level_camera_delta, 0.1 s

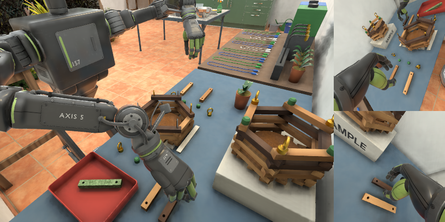R 12 436 230, -1 100 0, 83 1 -55, 34, tips 15 23 124, 24 71 125, 6 71 125, -10 40 66, -21 39 59. L 93 286 768, -2 100 -1, -34 0 94, 34, tips 15 -22 124, 24 -71 125, 6 -71 125, -10 -41 66, -21 -39 59. Base. Camera 482, -2 62 78, 100 3 0

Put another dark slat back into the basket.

R500500500t500501500i500500500m500499500r500500500l500500500 L510495515500497500501t500500500m500500500r500500500l500500500 B500500500
